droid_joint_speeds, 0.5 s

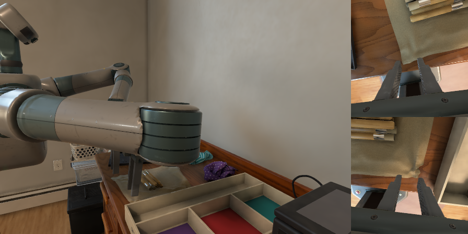R joints 91 58 -97 140 -87 87 -95, 373 -260 51, -13 0 -99, -7 -100 1, 36. L joints 107 2 -110 123 97 -64 111, 365 -66 51, -5 0 -100, -9 -100 1, 36. Torso joints 582. Base. Camera 158 -876 423, 52 84 -18, 85 -52 2

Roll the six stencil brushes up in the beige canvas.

[-0.09, -0.01, -0.11, 0.01, -0.19, -0.09, 0.07, 0.72, -0.10, -0.04, -0.08, -0.03, -0.09, 0.03, -0.05, 0.72, -0.001, 0.000, 0.000, 0.000]
